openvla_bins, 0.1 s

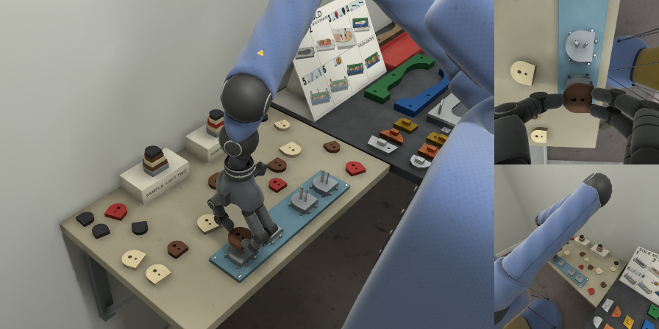R -16 155 1225, 0 78 62, 75 42 -52, 43, tips 0 -33 159, 15 33 160, -15 33 161. Base. Camera 967, 1 -78 -63

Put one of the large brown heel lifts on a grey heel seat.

128 129 129 128 128 128 48 128 128 128 128 128 128 128 128 128 128 128 128
